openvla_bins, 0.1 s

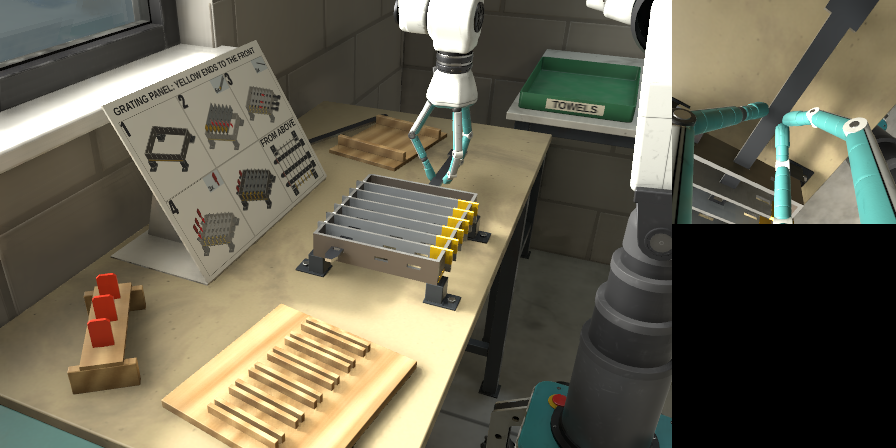R 202 -86 1185, 2 86 51, 93 17 -32, 11, tips 0 -24 199, 3 3 198, -7 2 197. Base. Camera 569, 0 -87 -49

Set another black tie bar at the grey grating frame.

127 129 127 128 128 128 0 128 128 128 128 128 128 128 128 128 128 128 128
